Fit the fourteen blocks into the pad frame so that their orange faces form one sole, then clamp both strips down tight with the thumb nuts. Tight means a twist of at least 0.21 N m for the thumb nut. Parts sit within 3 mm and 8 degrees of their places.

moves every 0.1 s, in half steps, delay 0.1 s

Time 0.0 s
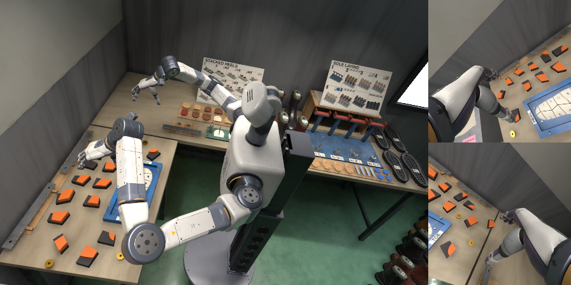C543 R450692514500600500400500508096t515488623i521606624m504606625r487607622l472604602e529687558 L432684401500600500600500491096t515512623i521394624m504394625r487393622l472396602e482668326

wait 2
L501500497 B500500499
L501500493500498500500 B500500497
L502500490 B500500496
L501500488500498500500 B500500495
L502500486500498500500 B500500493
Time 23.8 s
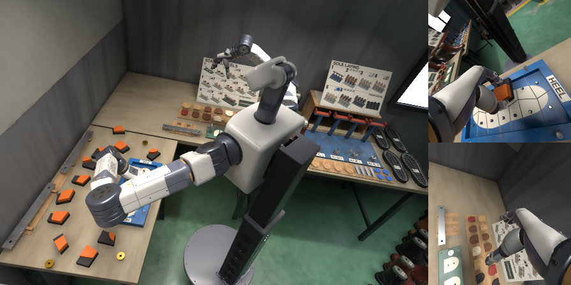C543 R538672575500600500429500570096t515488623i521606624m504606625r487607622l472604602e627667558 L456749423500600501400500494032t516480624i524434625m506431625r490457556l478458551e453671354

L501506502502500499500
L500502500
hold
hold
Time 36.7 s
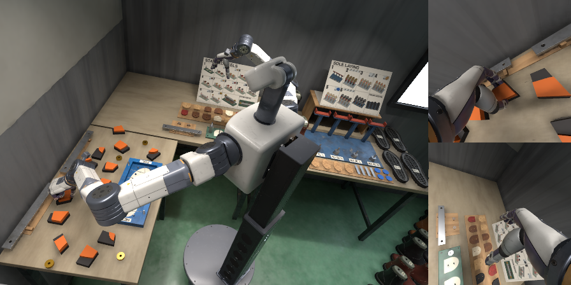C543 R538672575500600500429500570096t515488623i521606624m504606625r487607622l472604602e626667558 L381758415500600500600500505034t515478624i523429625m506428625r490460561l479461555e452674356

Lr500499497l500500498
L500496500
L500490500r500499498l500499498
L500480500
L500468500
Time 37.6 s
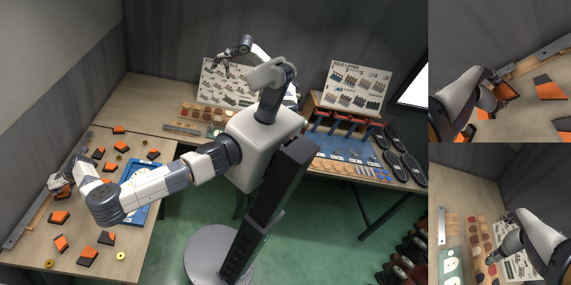C543 R538672575500600500429500570096t515488623i521606624m504606625r487607622l472604602e626667558 L381747415499600501600501504034t515478624i523429625m506428625r490458556l478459551e453669352

L525470505500532500500t500484497r499499499
L530482505500538500500
L530490507500540500500
L529494508500540500500
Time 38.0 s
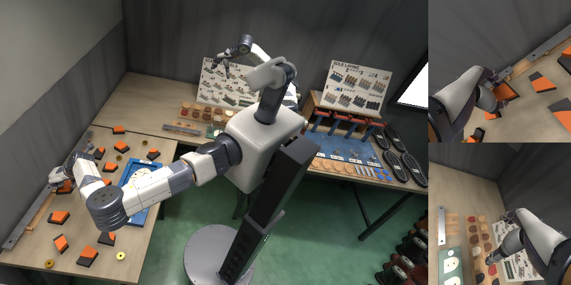C543 R538672575500600500429500570096t515488623i521606624m504606625r487607622l472604602e626667558 L386741417499600500598501481035t515478624i523429625m506429625r490457556l478459551e456665347

L529496508500538500500
L530498507500538500500
L530500507500540500500t500483496m500508498
L530500505500540500500
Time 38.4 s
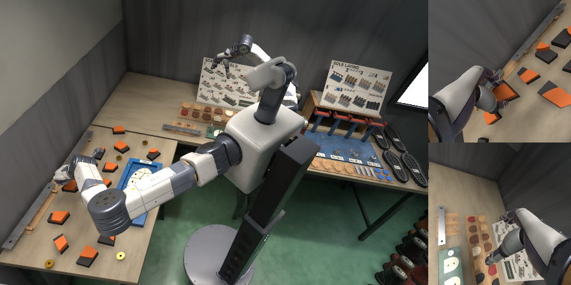C543 R538672575500600500429500570096t515488623i521606624m504606625r487607622l472604602e626667558 L392740418499600500589501455035t515478624i523429625m506429625r490457556l478459551e459662343

L530500505500538500500
L528498506500538500500
L529498508501540497500
L530500510501540497500
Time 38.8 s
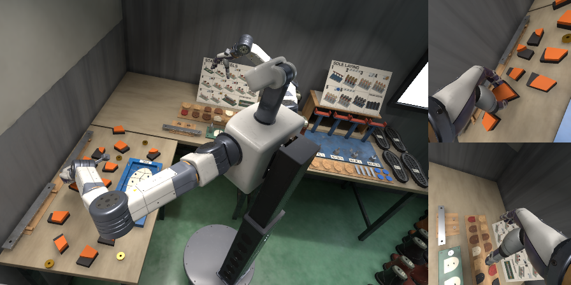C543 R538672575500600500429500570096t515488623i521606624m504606625r487607622l472604602e626667558 L398740420499600500573501432034t514478624i523429625m506428625r490457556l478459551e461660341

L529502508500540500500
L529500508500540500500
L530498505500538500500
L530498505500538500500
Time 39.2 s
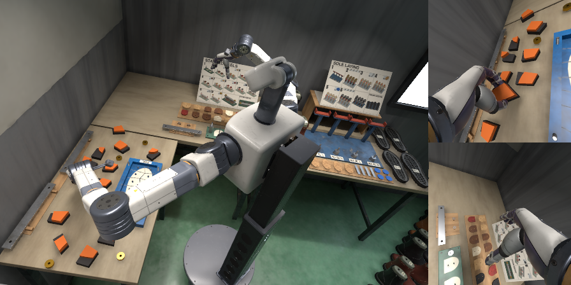C543 R538672575500600500429500570096t515488623i521606624m504606625r487607622l472604602e626667558 L404740422500600500551500414034t514478624i523429625m506428625r490457556l478459551e461660340

L531500504500540500500
L530500507500540500500
L531500509500540500500
L530498510500540500500t502483496i500508499
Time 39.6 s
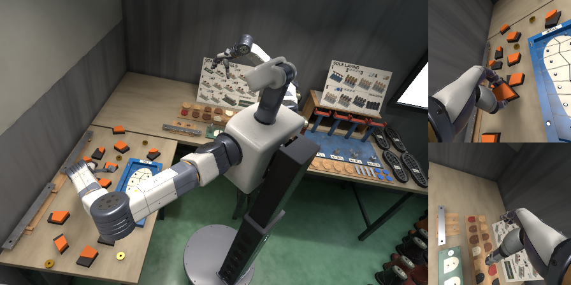C543 R538672575500600500429500570096t515488623i521606624m504606625r487607622l472604602e626667558 L411740423500600500526500403034t514478624i523429625m506428625r490457556l478459551e461660340

L529500508500540500500
L529500508500538500500
L529500508500538500500
L529500508499540498500
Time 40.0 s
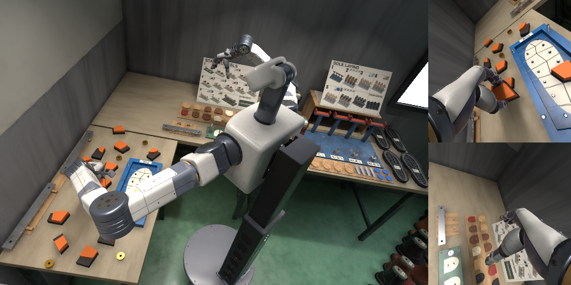C543 R538672575500600500429500570096t515488623i521606624m504606625r487607622l472604602e626667558 L417740425499600500498500400034t514478624i524429625m506428625r490457556l478459551e460661341

L523500506499532498500
hold
hold
hold
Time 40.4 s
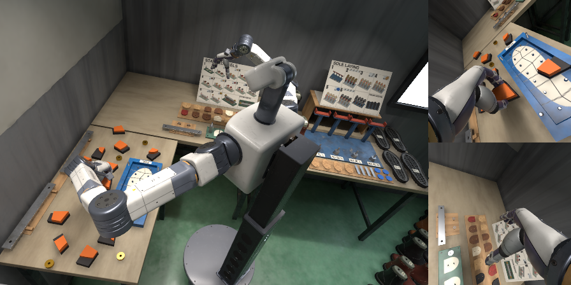C543 R538672575500600500429500570096t515488623i521606624m504606625r487607622l472604602e626667558 L421740426500600500480500402034t514478624i524429625m506428625r490457556l478459551e459662343

L511500504500516500500
L523500506500532500500
L529500508500538500500
L529500508500538500500
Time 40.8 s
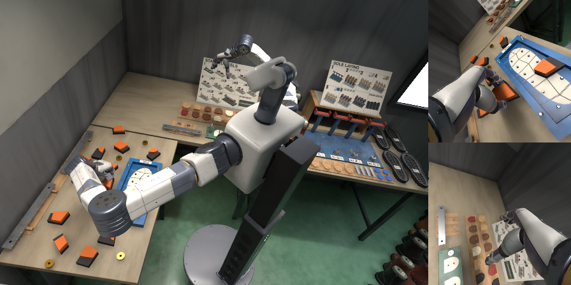C543 R538672575500600500429500570096t515488623i521606624m504606625r487607622l472604602e626667558 L423740426500600500469500405034t514478624i524429625m506428625r490457556l478459551e458663344

L530498507500540500500e487504518
L530498507500540500500t503483496i498508498
L530498507499538498500
L530502507499538498500
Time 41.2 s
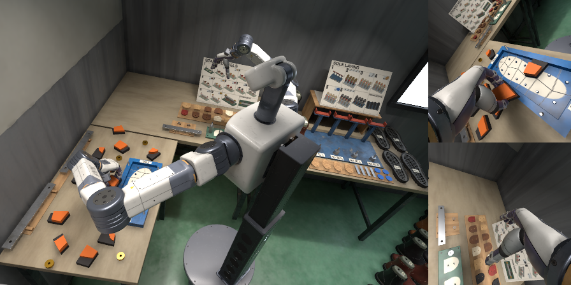C543 R538672575500600500429500570096t515488623i521606624m504606625r487607622l472604602e627666558 L430740428499600500442500419034t515478624i524429625m506428625r490457556l478459551e456665348

L528500506500538500500
L529500508500538500500
L530500507500538500500
L530500507499540498500
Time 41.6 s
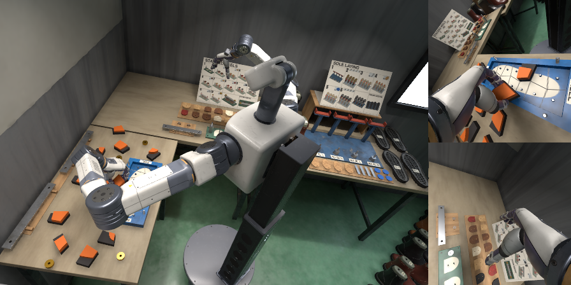C543 R538672575500600500429500570096t515488623i521606624m504606625r487607622l472604602e627666558 L436741429500600500422500438034t515478624i523429625m506428625r490457556l478459551e454667351

L530500507499540498500
L529500508500540500500
L530498507500538500500
L530498507500538500500t500483496i500508498
